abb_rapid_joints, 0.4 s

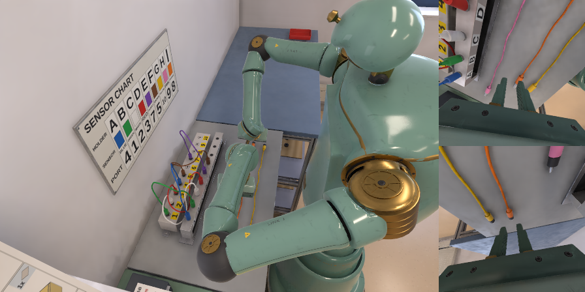R joints 98 25 -131 117 109 -109 42, 352 -248 57, 0 -59 -81, 100 0 0, 21. L joints 77 28 -95 120 102 -121 58, 375 112 87, 13 19 -97, -96 -21 -17, 22. Torso joints 323. Base. Camera 269 549 836, 20 -67 -72, -97 -24 -5
T_ROB_R: MoveAbsJ [97.6,25.3,-131.0,116.9,108.5,-109.2,42.3], vmax, fine, tool0;
T_ROB_R: g_MoveTo 21.0;
T_ROB_L: MoveAbsJ [77.3,27.6,-95.2,119.7,101.7,-120.9,57.6], vmax, fine, tool0;
T_ROB_L: g_MoveTo 22.0;
Set_torso [322.7];
Set_base [0.0,0.0,0.0];

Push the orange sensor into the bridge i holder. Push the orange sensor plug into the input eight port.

T_ROB_L: MoveAbsJ [79.8,23.6,-100.4,114.8,110.7,-126.0,53.6], vmax, fine, tool0;
